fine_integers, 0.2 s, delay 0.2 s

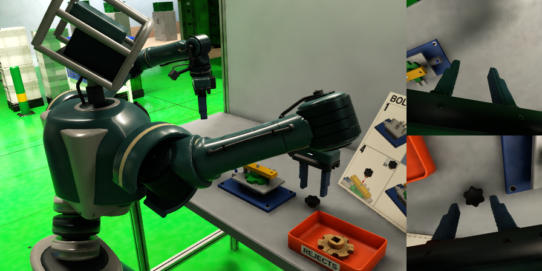R 457 -295 57, 0 0 -100, 0 100 0, 50. L 398 80 203, 0 0 -100, 56 83 0, 47. Base. Camera -275 -760 555, 58 73 -37, 76 -64 -6
45669,-29482,5732,-57,-31375,-48,5018,39807,7953,20306,9191,30014,-7,4675,0,0,0

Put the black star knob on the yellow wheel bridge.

45585,-29531,3266,-35,-31389,-45,5018,39807,7949,20293,9194,30015,-4,4675,-1,-5,-1
